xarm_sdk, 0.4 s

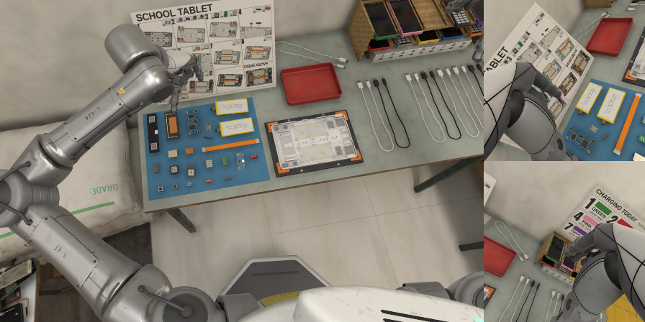R 592 -323 465, 0 0 -100, 100 0 0, 104, tips 9 -10 133, 25 112 135, 7 113 135, -11 113 131. L 618 249 269, -19 0 -98, -86 48 16, 74, tips 9 10 133, 16 -112 134, 7 -47 80, -11 -43 71. Base. Camera 159 132 956, 36 -1 -93, -6 -100 -1
right.set_servo_cartesian([592.4, -323.3, 465.5, -179.9, -0.2, 90.0])
right.set_gripper_position(850)
right.move_thumb(8.8, -9.9, 133.1)
right.move_index(24.9, 112.2, 134.9)
right.move_middle(6.5, 112.7, 135.3)
right.move_ring(-11.4, 113.1, 131.3)
left.set_servo_cartesian([618.0, 249.5, 268.8, 170.7, -5.4, -118.5])
left.set_gripper_position(603)
left.move_thumb(8.7, 10.1, 133.0)
left.move_index(16.2, -112.3, 134.2)
left.move_middle(6.5, -46.9, 80.5)
left.move_ring(-11.1, -43.1, 71.3)
base.move(0.0, 0.0, 0.0)

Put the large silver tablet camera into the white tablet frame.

right.set_servo_cartesian([592.0, -322.8, 465.9, -179.9, -0.1, 90.0])
left.set_servo_cartesian([543.9, 317.7, 166.8, 175.3, -10.3, -134.3])
left.set_gripper_position(598)
left.move_thumb(8.8, 9.9, 133.1)
left.move_index(16.7, -112.5, 134.8)
left.move_middle(6.2, -46.6, 81.1)
left.move_ring(-11.1, -43.0, 71.2)
base.move(0.0, -0.1, 0.0)
